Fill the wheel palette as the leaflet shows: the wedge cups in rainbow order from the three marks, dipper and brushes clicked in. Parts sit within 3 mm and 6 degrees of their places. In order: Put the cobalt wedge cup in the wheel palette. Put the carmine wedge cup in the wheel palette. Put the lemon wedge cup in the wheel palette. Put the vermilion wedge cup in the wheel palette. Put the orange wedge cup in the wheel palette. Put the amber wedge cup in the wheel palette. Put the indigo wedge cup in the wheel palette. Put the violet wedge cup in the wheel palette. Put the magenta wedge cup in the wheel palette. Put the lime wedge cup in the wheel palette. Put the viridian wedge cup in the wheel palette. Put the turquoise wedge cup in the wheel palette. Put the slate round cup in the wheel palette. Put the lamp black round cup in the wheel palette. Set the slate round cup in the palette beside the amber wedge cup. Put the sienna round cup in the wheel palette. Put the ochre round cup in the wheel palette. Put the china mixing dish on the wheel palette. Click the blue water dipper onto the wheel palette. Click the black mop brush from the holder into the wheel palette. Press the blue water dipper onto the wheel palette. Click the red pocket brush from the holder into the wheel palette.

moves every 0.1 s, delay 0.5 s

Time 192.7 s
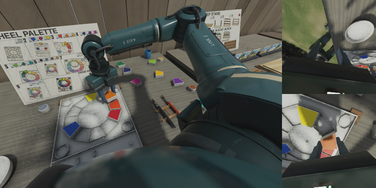C546 R464587334500600500560500580046e537521349 L397559231536593488507511599058e385523164 E461546

R499505501
R500506501
R500506500
R500506500
R500505500
R500504500
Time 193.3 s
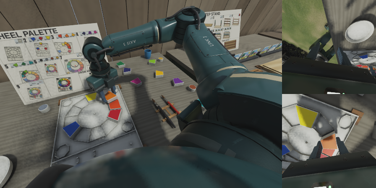C546 R464588334500600500560500580046e537521349 L397559231536593488507511599058e385523164 E461546

R500504500
R499504499
R500504499
R500503500
hold
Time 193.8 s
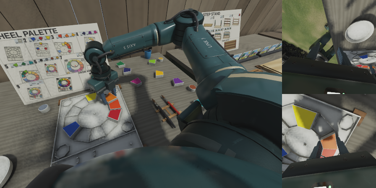C546 R464591334500600500560500580046e536522349 L397559231536593488507511599058e385523164 E461546

hold
R500502500500500500511
hold
R500501500
hold
R500498500
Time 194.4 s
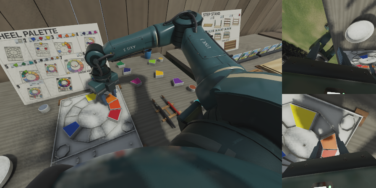C546 R464592334500600500560500580046e536523349 L397559231536593488507511599058e385523165 E461546

R500495500
R500492500
R500489500
R500488500
R500486500
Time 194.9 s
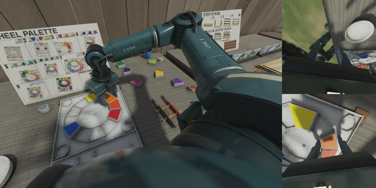C546 R464593334500600500560500580057e536523349 L397559231536593488507511599058e385523164 E461546

R500488500
hold
R500499500
hold
hold
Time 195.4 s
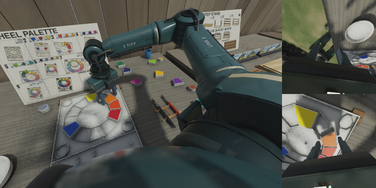C546 R464588334500600500560500580057e536521349 L397559231536593488507511599058e385523164 E461546

R505499504500499500509
R510497508500497500500
R513496511500492500500
R513495512500487500500
R514495513500484500500
R516496514500482500500
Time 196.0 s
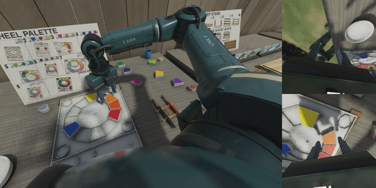C546 R464585334500600500560500580057e537520349 L397559231536593488507511599058e385523164 E461546

R517496515500481500500
R518495515500481499500
R519494516500481499500
R518493516500481500500
R518494515500481500500e519499496
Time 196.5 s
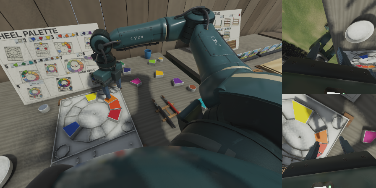C546 R470583339500600500546500589066e544521349 L397559231536593488507511599058e385523164 E461546

R518495515500481500500
R518496514500482500500
R518496515500482500500
R518497515501481500500
R517498515501481500500
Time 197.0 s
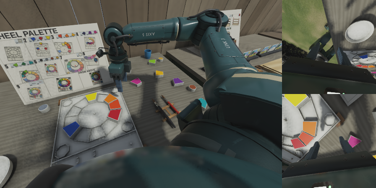C546 R479581348500600500512500599066e554523348 L397559231536593488507511599058e385523164 E461546

R517499515500481500500
R518499515500481499500
R518499515500481499500
R519499515500481500500
R519500515500481500500
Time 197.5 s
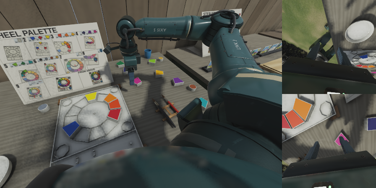C546 R489578355500600500478500598066e563523346 L397558231536593488507511599058e385523165 E461546

R518501514500481500500
R518501515500481500500
R519502515500481500500
R518504515500481500500e510501495
R518504515500481500500
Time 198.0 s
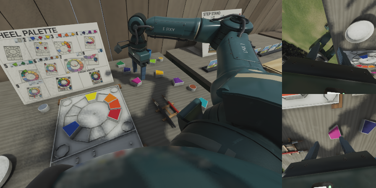C546 R498577363500600500446500584066e571526344 L397558231536593488507511599058e385523165 E461546

R518504515500481500500
R519504514500481500500
R519504514500481499500
R518504514501481499500
R517505514501482500500
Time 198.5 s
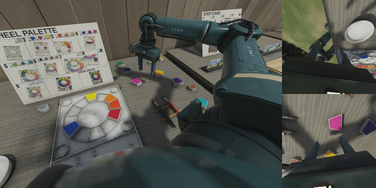C546 R509578372500600500418500557066e578528341 L397558231536593488507511599058e385523165 E461546

R518505514500483500500
R518504514500486500500
R517503514500491500500
R516503514500496500500
R514503512
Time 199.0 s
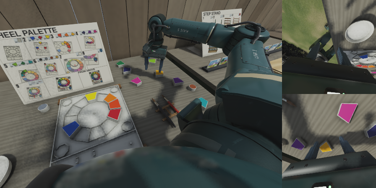C546 R517580379500600500404500530066e581530339 L397558231536593488507511599058e385523165 E461546

R508502508
hold
hold
hold
R500504500
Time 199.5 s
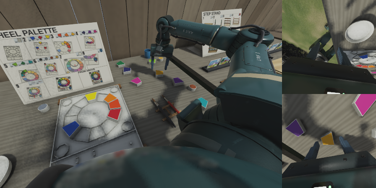C546 R527582386500600500400500509066e584531338 L397558231536593488507511599058e385523165 E461546

R500507500
R499512499
R499515498
R499516499
R499514499
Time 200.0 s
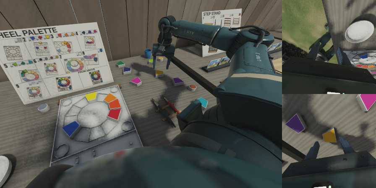C546 R529583388500600500400500509066e584532337 L397558231536593488507511599058e385523165 E461546

R499512499
R500509499
R500505500
hold
hold
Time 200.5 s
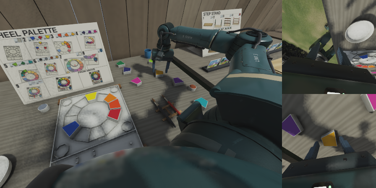C546 R528590388500600500400500509066e584533337 L397558231536593488507511599058e385523165 E461546

hold
R500499500500499500497
hold
R500500500500500500500
R500500500500500500497
hold
R500500500500500500497
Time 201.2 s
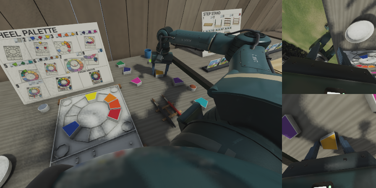C546 R528593387500600500400500509066e584534338 L397558231536593488507511599058e385523165 E461546

hold
R500500500500500500497
hold
R500500500500500500497
hold
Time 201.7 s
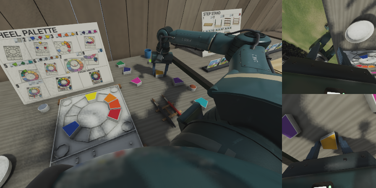C546 R528593387500600500400500508060e584534338 L397558231536593488507511599058e385523165 E461546

R500500500500500500497
hold
R500500500500500500497
hold
R500500500500500500497
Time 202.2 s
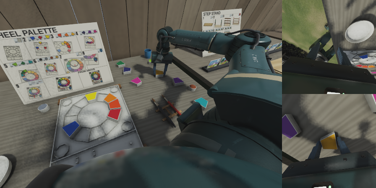C546 R528593387500600500400500508051e584534338 L397558231536593488507511599058e385523165 E461546

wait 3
R500500500500500500497
hold
hold
R500492500
R500483500
R497474498500501500500e499491500
R493472495500503500500
R484477490500509500500
R477487485500515500500
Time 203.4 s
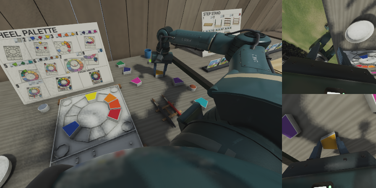C546 R528592387500600500400500508046e584534338 L397558231536593488507511599058e385523165 E461546

R472493482500518500500
R471497481500519500500
R471498482500519500500
R471498482500518500500
R471498481500518500500e484492507
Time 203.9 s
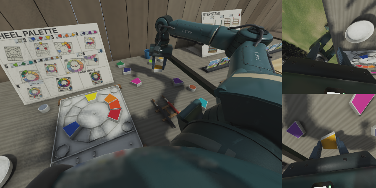C546 R522581384500600500402500520046e582531339 L397558231536593488507511599058e385523164 E461546

R471498480500518500500
R471497481500519501500
R471497481500519501500
R472498482500519500500
R471498481499519500500
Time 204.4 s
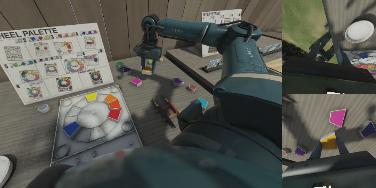C546 R508579375500600500413500549046e577529342 L397558231536593488507511599058e385523164 E461546

R471498482499519500500
R471497482500519500500
R472498482500518501500e476491504
R472498481500518501500
R472498480500519500500
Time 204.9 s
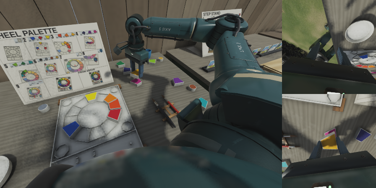C546 R493578365501600500434500575046e567525345 L397558231536593488507511599058e385523165 E461546

R472498480500519500500
R472498481500518500500
R472497482500518500500
R471497482500519501500
R472498481500518501500
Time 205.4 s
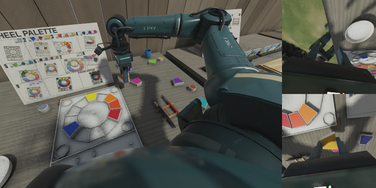C546 R478577355500600500463500593046e554522348 L397558231536593488507511599058e385523165 E461546

R472500482500516500500e471493496
R472504483500514500500
R479513488500508500500
R488522493
R495524497
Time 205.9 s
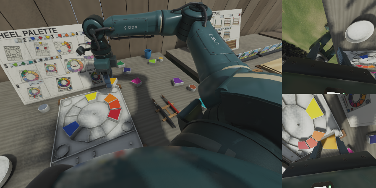C546 R462576344500600500500500600046e537518348 L397558231536593488507511599058e385523165 E461546

R499519499
R500511500
hold
hold
hold
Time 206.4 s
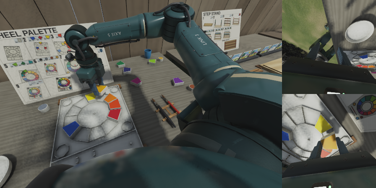C546 R453582338500600500513500599046e527519347 L397558231536593488507511599058e385523164 E461546

R500501500
R500503500
R500505500
R500507500
R500507499
R500506500
R500505500
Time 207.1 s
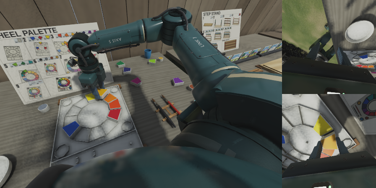C546 R453586338500600500512500599046e526521348 L397558231536593488507511599058e385523165 E461546

R500505500
R500504500
R500504500
R501504500
R500504500
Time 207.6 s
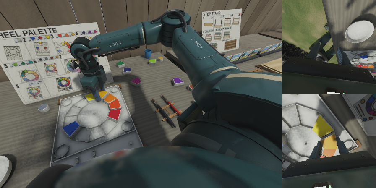C546 R453589338500600500512500599046e526523348 L397558231536593488507511599058e385523165 E461546

hold
hold
hold
R501502500500500500511
hold
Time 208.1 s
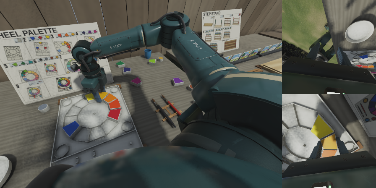C546 R453592338500600500512500599046e526524348 L397558231536593488507511599058e385523164 E461546

hold
hold
R500498500
R499495500
R499491500
R500489500
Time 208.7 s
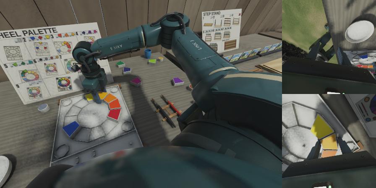C546 R453592338500600500512500599057e526524348 L397558231536593488507511599058e385523164 E461546

R500487500
R500486500
R500488500
R500494500
hold
hold
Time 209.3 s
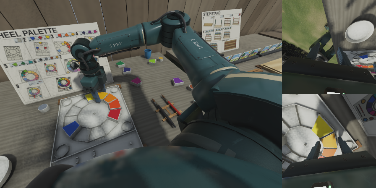C546 R453589338500600500512500599057e526523348 L397558231536593488507511599058e385523165 E461546

R506498505500500500509
R512496511500501500500
R518494516500504500500e518495502
R519493516500508500500
R520493517500513500500
